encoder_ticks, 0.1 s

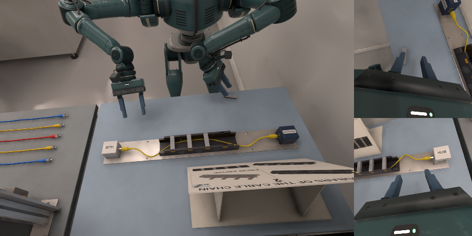R joints 119 59 -124 112 -117 49 61, 562 -275 124, 68 6 -73, 8 -100 -1, 60. L joints 107 9 -114 103 -96 101 154, 438 101 72, 30 56 -77, 89 -46 1, 42. Torso joints 343. Base. Camera 988 -94 673, -58 -3 -82, 5 100 -8
3403,2725,633,3321,714,2600,2739,60,3263,2150,752,3225,951,3202,3795,42,343,0,0,2048

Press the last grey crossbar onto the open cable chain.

3402,2725,633,3321,714,2600,2739,60,3273,2118,730,3200,1021,3198,3864,42,343,0,0,2048
